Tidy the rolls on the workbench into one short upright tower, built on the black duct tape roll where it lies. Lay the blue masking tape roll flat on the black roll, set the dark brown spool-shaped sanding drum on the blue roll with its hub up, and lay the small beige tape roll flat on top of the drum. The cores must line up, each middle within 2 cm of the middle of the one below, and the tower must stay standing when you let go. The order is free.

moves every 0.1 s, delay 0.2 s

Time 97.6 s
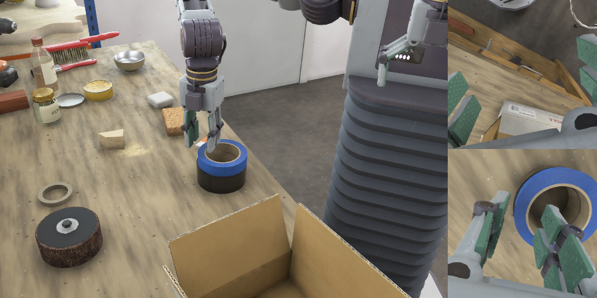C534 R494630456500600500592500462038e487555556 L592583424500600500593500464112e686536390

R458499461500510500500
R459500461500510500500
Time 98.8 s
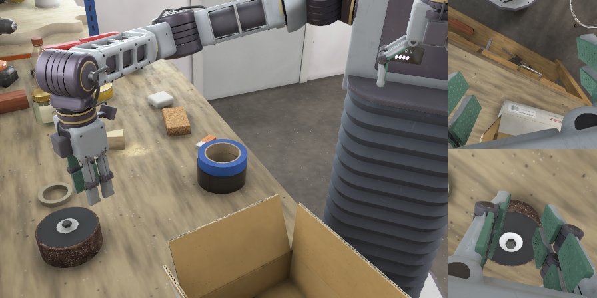C534 R441631409501600500568499426038e481589500 L591583424500600500593500464112e686536390

R485519485500504502500
R492519492
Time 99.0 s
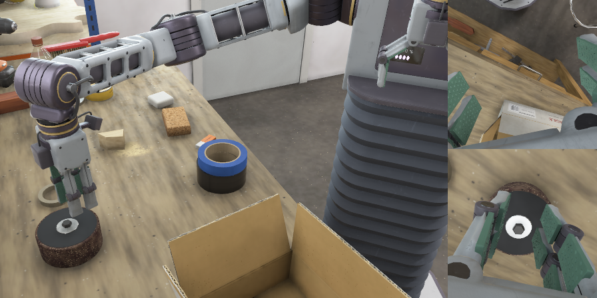C534 R437633405501600500565499424038e482589496 L591583424500600500593500464112e686536390

R497514498
R501507501
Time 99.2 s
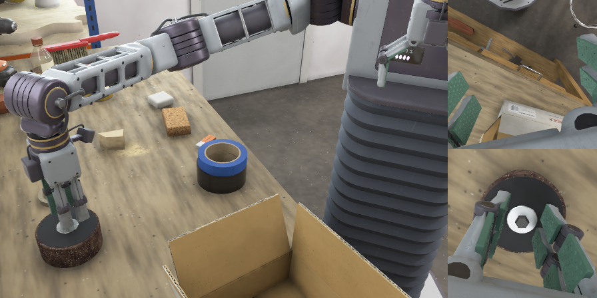C534 R434638402501600501563500422038e484589490 L591583424500600500593500464112e686536390

hold
hold
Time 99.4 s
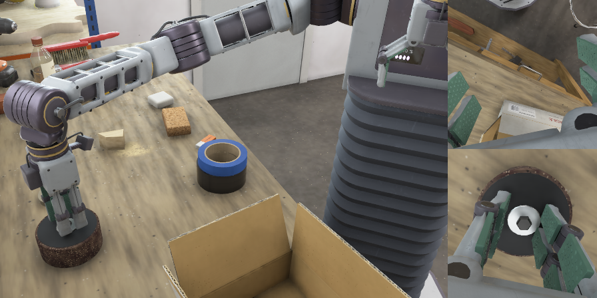C534 R434641402500600500563500422038e484591489 L591583424500600500593500464112e686536390

hold
R501498498
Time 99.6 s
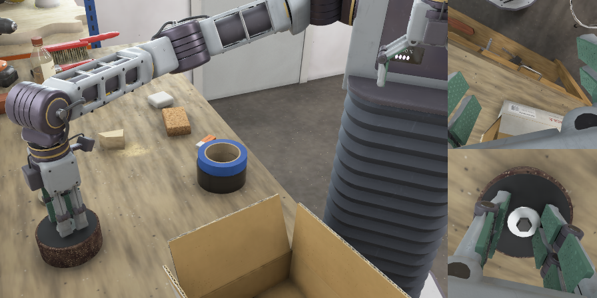C534 R434641402500600500563500422038e484591489 L591583424500600500593500464112e686536390

R500498496500500500462
R501498497
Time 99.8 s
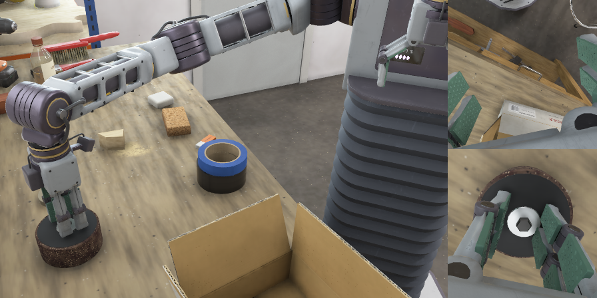C534 R434641402500600500563500422038e484591490 L591583424500600500593500464112e686536390

hold
hold
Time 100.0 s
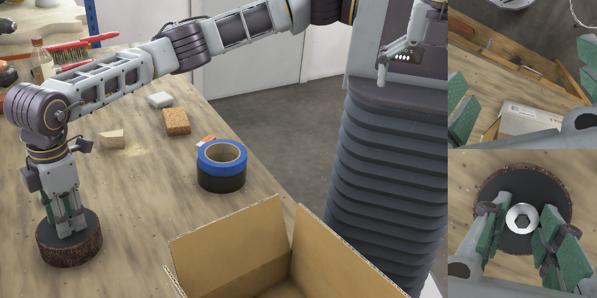C534 R433641400500600500563500422021e485590487 L591583424500600500593500464112e686536390

hold
hold
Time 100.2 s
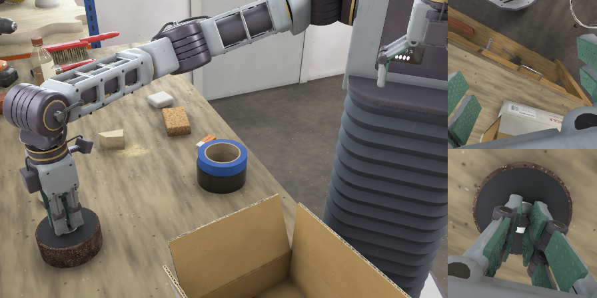C534 R433641400500600500563500422013e485590488 L591583424500600500593500464112e686536390

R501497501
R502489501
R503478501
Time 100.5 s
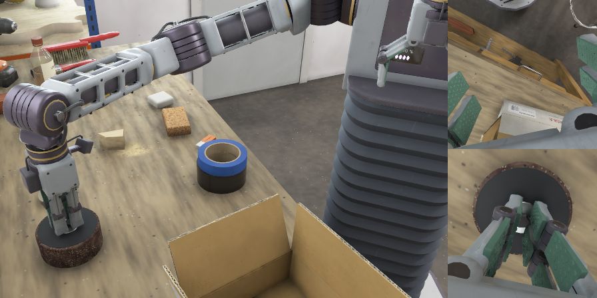C534 R433641400500600500563500422013e485590487 L591583424500600500593500464112e686536390

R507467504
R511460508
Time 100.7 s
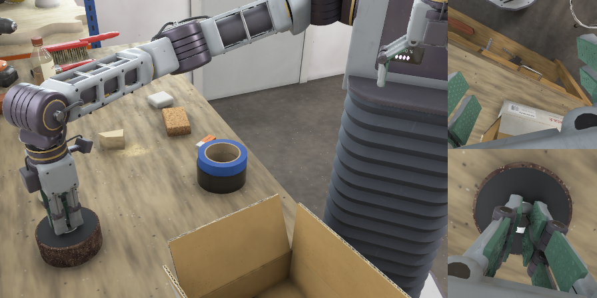C534 R433639400500600501563500422012e485589488 L591584424500600500593500464112e686536390

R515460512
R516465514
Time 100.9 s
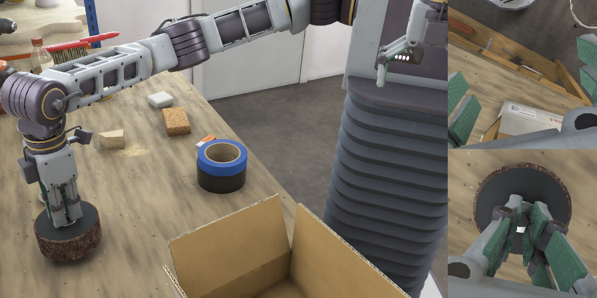C534 R434634401500600500563501422013e484588489 L591583424500600500593500464112e686536390

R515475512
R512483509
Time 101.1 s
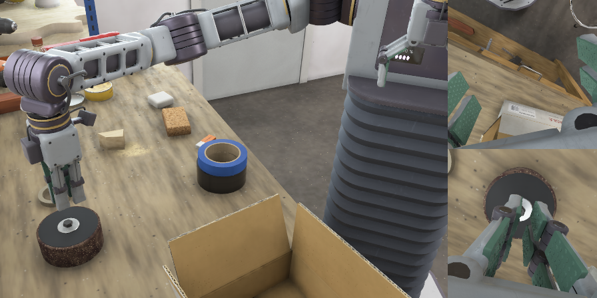C534 R438624404499600500563501422013e482586494 L591583424500600500593500464112e686536390

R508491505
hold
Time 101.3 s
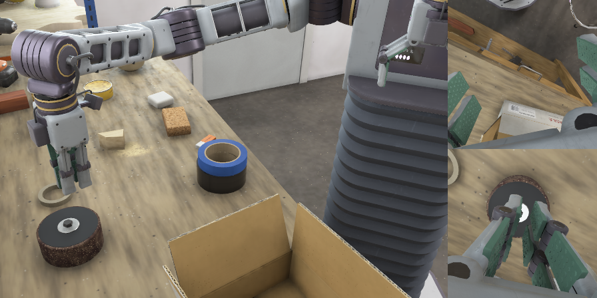C534 R440620406499600500563500422013e481585495 L591583424500600500593500464112e686536390

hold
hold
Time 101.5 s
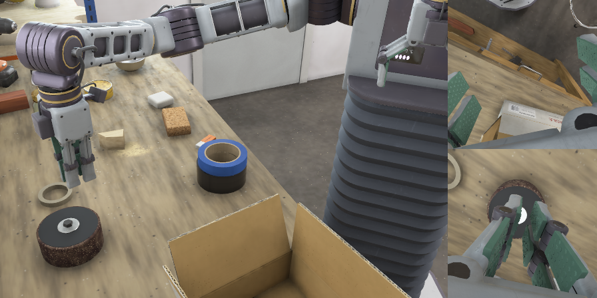C534 R441618407500600500563500422013e481585497 L591583424500600500593500464112e686536390

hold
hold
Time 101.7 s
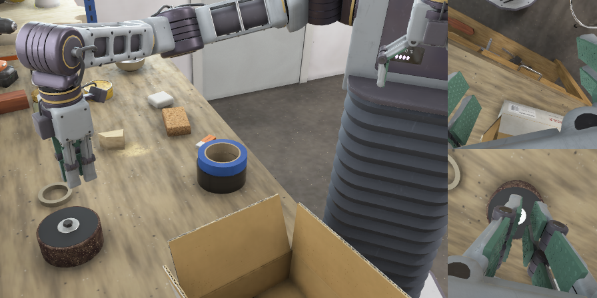C534 R441618407500600500563500422007e481585496 L591583424500600500593500464112e686536390

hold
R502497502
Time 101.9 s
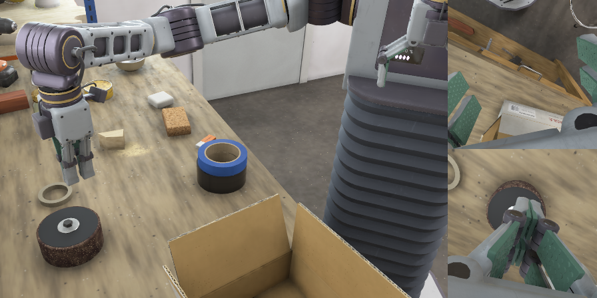C534 R442618407500600500563500422000e481585496 L591583424500600500593500464112e686536390

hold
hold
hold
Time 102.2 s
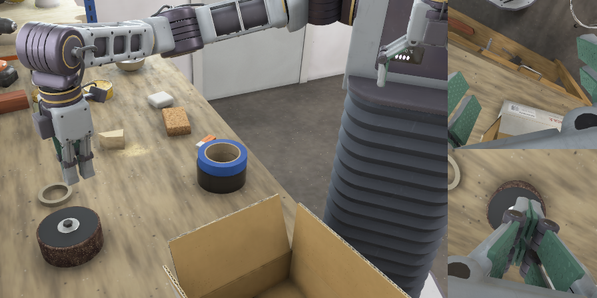C534 R442618407500600500563500422000e481585497 L591583424500600500593500464112e686536390

R496509498500500500538
R491520494
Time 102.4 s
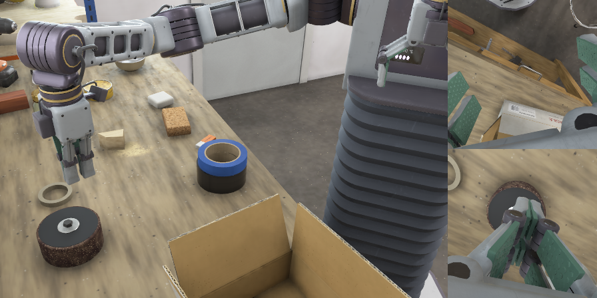C534 R442618407500600500563500422000e481585497 L591583424500600500593500464112e686536390

R487531490
R486535488
